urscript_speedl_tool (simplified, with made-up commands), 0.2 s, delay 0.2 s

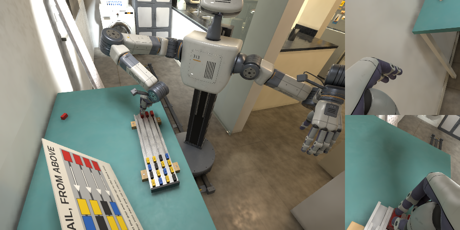R -125 604 712, -24 97 -8, -31 0 95, 0, tips 15 36 124, 17 54 126, 6 43 70, -10 40 62, -21 39 56. L 492 422 399, 0 100 0, 43 0 90, 96, tips 15 12 123, 21 -106 124, 4 -106 125, -13 -107 122, -28 -104 102. Base. Camera 663, 4 66 75, 100 -7 0

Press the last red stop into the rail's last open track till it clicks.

right: speedl(in_tool([0.193, 0.041, 0.023, -0.07, 0.11, 0.26]), a=5)
right: rq_move(175)
right: set_thumb([0.000, 0.000, 0.000])
right: set_index([0.000, 0.000, 0.000])
right: set_middle([0.000, 0.000, 0.000])
right: set_ring([0.000, 0.000, 0.007])
right: set_little([-0.002, 0.000, 0.008])
left: speedl(in_tool([0.000, 0.000, 0.000, 0.00, 0.00, 0.00]), a=5)
left: rq_move(0)
left: set_thumb([0.000, 0.000, 0.000])
left: set_index([0.000, 0.000, 0.000])
left: set_middle([0.000, 0.000, 0.000])
left: set_ring([0.000, 0.000, 0.000])
left: set_little([0.000, 0.000, 0.000])
set_base([0.000, 0.000, 0.00])
